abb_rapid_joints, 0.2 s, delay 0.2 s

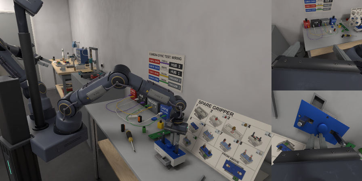R joints 66 40 12 60 -20 65 -60, 318 -701 953, -1 0 -100, -13 99 1, 15. L joints 25 -31 -29 113 38 86 77, 250 339 1284, 69 -58 -43, -66 -75 -5, 110. Torso joints 590. Base. Camera -452 -1004 1497, 77 56 -30, 59 -81 0
T_ROB_R: MoveAbsJ [66.3,40.5,11.5,59.6,-19.9,64.5,-60.1], vmax, fine, tool0;
T_ROB_R: g_MoveTo 14.9;
T_ROB_L: MoveAbsJ [25.2,-31.1,-28.7,112.6,37.6,86.1,76.7], vmax, fine, tool0;
T_ROB_L: g_MoveTo 110.0;
Set_torso [589.6];
Set_base [0.0,0.0,0.0];

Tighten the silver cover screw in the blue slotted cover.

T_ROB_R: MoveAbsJ [66.4,40.7,11.6,59.8,-20.0,64.2,-60.8], vmax, fine, tool0;
Set_base [0.0,0.1,0.0];
